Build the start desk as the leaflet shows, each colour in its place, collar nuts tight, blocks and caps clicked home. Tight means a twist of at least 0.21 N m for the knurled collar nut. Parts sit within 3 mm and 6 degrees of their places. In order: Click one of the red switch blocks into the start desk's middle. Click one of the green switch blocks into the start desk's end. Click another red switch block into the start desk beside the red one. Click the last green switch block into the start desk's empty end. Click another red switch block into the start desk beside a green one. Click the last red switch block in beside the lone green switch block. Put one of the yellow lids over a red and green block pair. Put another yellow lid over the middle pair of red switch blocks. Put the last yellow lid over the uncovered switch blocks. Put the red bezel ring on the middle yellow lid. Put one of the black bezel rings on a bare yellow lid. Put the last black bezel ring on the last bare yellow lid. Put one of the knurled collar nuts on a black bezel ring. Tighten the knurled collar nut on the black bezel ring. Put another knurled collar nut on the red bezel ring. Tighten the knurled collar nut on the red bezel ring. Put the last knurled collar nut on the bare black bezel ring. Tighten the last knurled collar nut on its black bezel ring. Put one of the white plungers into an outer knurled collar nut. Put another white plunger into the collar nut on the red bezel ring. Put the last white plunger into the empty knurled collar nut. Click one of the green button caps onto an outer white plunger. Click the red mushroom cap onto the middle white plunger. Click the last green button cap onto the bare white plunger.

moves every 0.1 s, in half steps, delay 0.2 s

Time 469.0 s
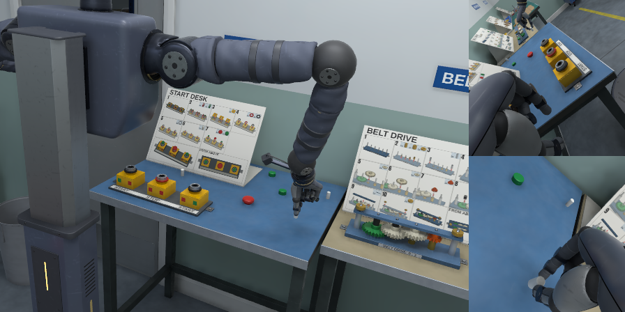C522 R559650537500600501543500590002t515534625i516556626m506544565r490542557l478541552e554533476 L369629632523596486417526549019t515477625i515430625m506457574r490459566l478461559e306567588

R426486533500490500500
R425488535500490500500
R427488536500490500500
R426488533500490500500
R423488534500488500500
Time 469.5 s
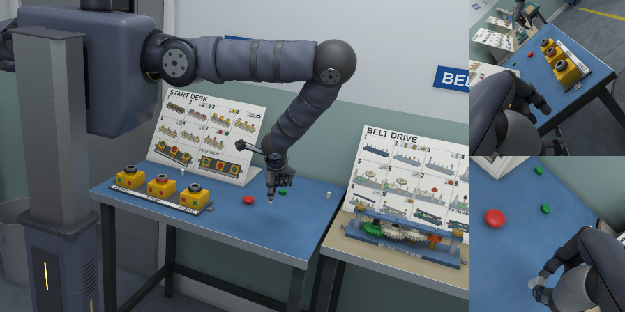C522 R539645545500600500535499594002t515534625i516556626m506544565r490542557l478541552e555535477 L369629632523596486417526549019t515477625i515430625m506457574r490459566l478461559e306567588

R421490533499486502500
R424492532499486502500
R424494532500484500500
R421496533500482500500
R420498532499482502500
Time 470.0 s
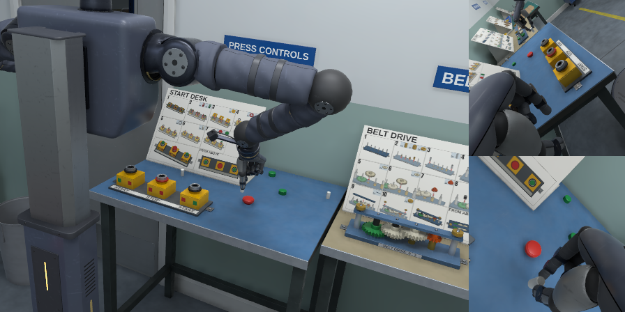C522 R518642554500600500524500597002t515534625i516556626m506544565r490542557l478541552e554551476 L369629632523596486417526549019t515477625i515430625m506457574r490459566l478461559e306567588

R421500533497482501500
R427502531497482501500e476588533
R431502527499484502500
R440504523500490500500
R449508518500494500500
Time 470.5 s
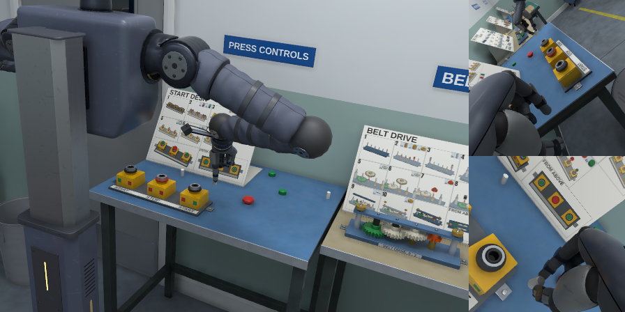C522 R497642563500600498507502600001t515534625i516556626m506544565r490542557l478541552e549577481 L369629632523596486417526549019t515477625i515430625m506457574r490459566l478461559e306567588

R464510513
R475512509
R484512505
R492510502
hold
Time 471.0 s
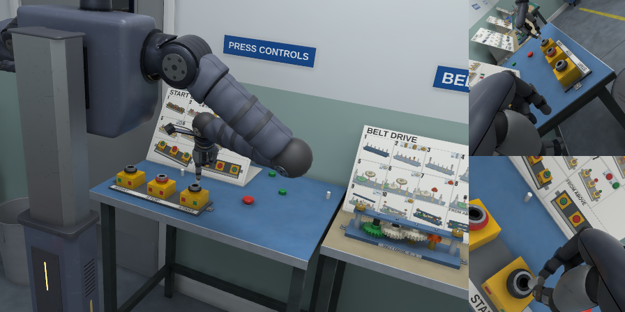C522 R484644567499600498502502600001t515534625i516556626m506544565r490542557l478541552e542592487 L369629632523596486417526549019t515477625i515430625m506457574r490459566l478461559e306567588

hold
hold
R501502498
R501504498499500502500
R501504498
R501504498
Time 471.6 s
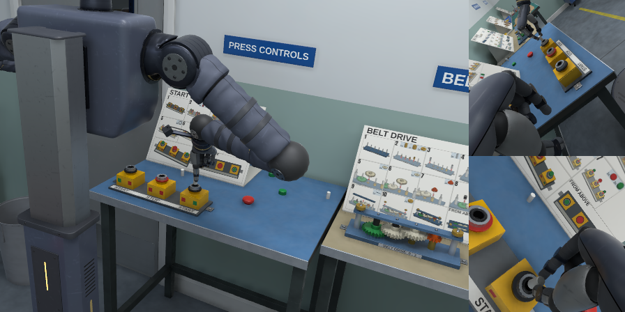C522 R483646568499600498502502600001t515534625i516556626m506544565r490542557l478541552e541594487 L369629632523596486417526549019t515477625i515430625m506457574r490459566l478461559e306567588

R498506499
R498506499
R500506500
R500506500
R500508500
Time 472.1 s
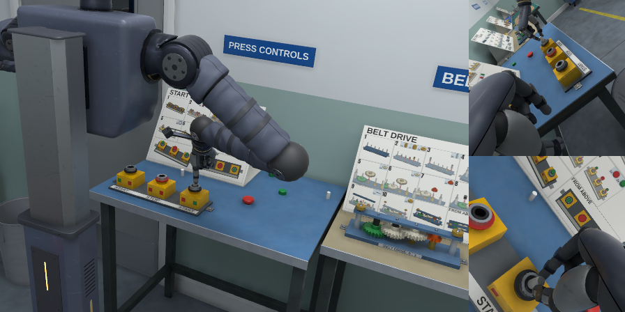C522 R483647567499600497502503600001t515534625i516556626m506544565r490542557l478541552e540594487 L369629632523596486417526549019t515477625i515430625m506457574r490459566l478461559e306567588

R501508498
R501506498
R500504500
R500504500
hold
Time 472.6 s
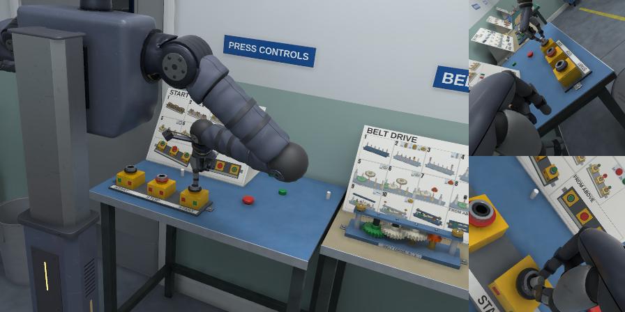C522 R483649567499600497502503600001t515534625i516556626m506544565r490542557l478541552e540594486 L369629632523596486417526549019t515477625i515430625m506457574r490459566l478461559e306567588

hold
hold
Rt501505499i501496499
Rt499500500i500499500
Rt500498500i500501500
Rt500497500i499502500
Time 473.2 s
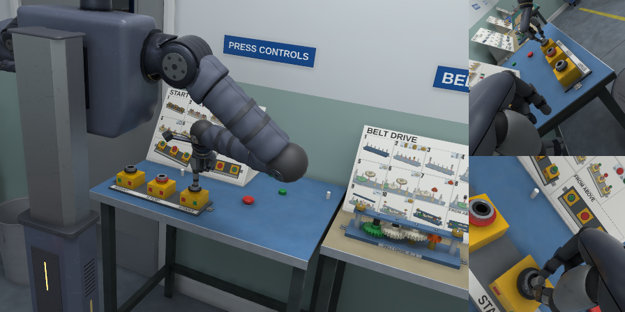C522 R483649567499600497502503600002t515533625i516557626m506544565r490542557l478541552e540594486 L369629632523596486417526549019t515477625i515430625m506457574r490459566l478461559e306567588

Rt500497500i499504500
Rt500493500i499510499m500500502r500500502l500500502
Rt500493500i499511499r500498503l501498503
Rm500497505r500499506l500499503
Rt500498500m500498505l501498503
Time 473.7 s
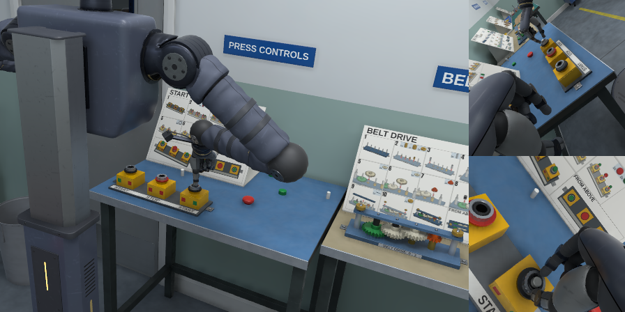C522 R483649567499600497502503600012t515527625i515564626m506544566r490542558l478541553e540594486 L369629632523596486417526549019t515477625i515430625m506457574r490459566l478461559e306567588

Rr500500504l501498503
Rm500500502
Ri500499500m500500502r500500502l500500502
Rm500501502
hold
Rl500501501
R500494500m500501501
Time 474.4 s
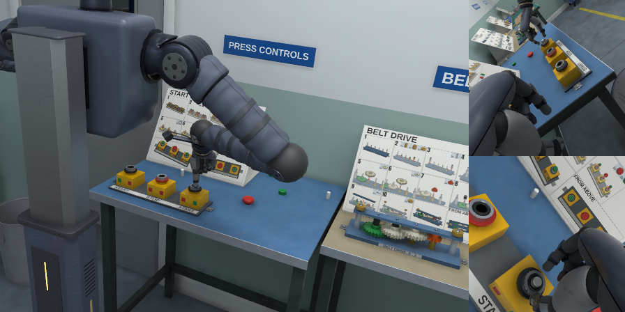C522 R483649567499600497502503600017t515524625i515570625m506542572r490540566l479539559e540594486 L369629632523596486417526549019t515477625i515430625m506457574r490459566l478461559e306567588

R502486501
R513480500m500501501
R529478502501500498500m500501501
R550482504501502494500
R571490506502502492500
R586496509502502492500
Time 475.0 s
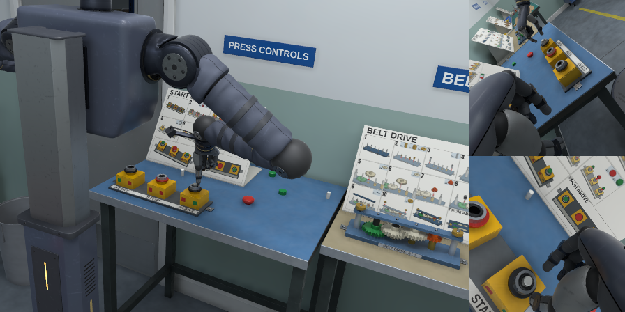C522 R486645568499600498502502600018t515524625i515570625m506543573r490540566l479539560e542591486 L369629632523596486417526549019t515477625i515430625m506457574r490459566l478461559e306567588

R592496510503504490500
R594498514503504490500
R592502515502504492500
R592504519500504491500
R592506524500504491500
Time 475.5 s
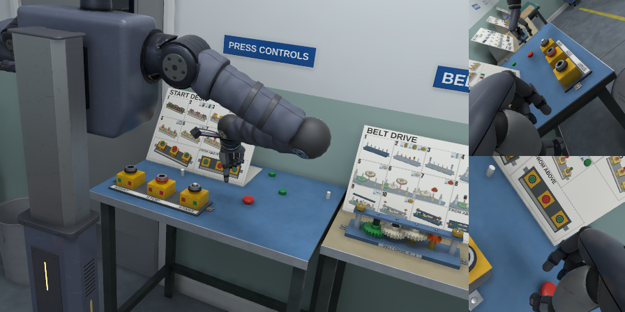C522 R510644570508600500505500600018t515524625i515570625m506543574r490540566l479539560e550576482 L369629632523596486417526549019t515477625i515430625m506457574r490459566l478461559e306567588

R593508525499504493500
R593508525499504493500
R591506525499504493500
R591504525499504493500
R592506526500506491500
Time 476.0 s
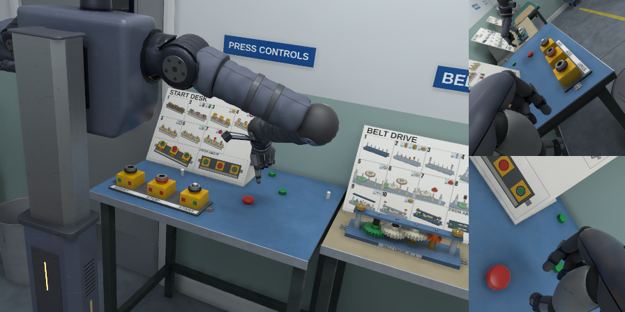C522 R536646577515599499509500600018t515524625i515570625m506543574r490540566l479539560e553569483 L369629632523596486417526549019t515477625i515430625m506457574r490459566l478461559e306567588

R592508526500506491500
R590508527499504493500e503508524
R590506527499504493500
R583506526499504493500
R575506522501502494500
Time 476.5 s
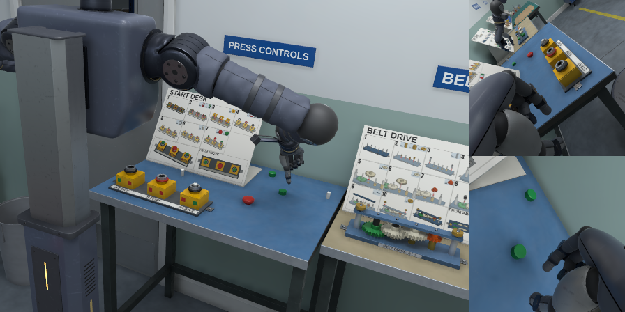C522 R561648584521598497513500599018t515524625i515570625m506543574r490540566l479539560e553570488 L369629632523596486417526549019t515477625i515430625m506457574r490459566l478461559e306567588

R565508519
R557510517501502498500
R551512518
R551512518
R550512517
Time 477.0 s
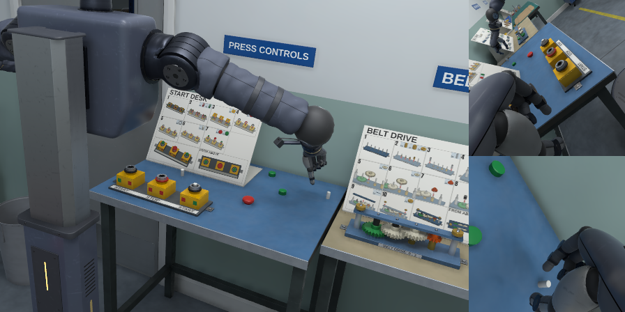C522 R581650590525597496515500599018t515524625i515570625m506543574r490540566l479539560e553574495 L369629632523596486417526549019t515477625i515430625m506457574r490459566l478461559e306567588

R548514516
R545516513
R537518511
R525520509
R513520505
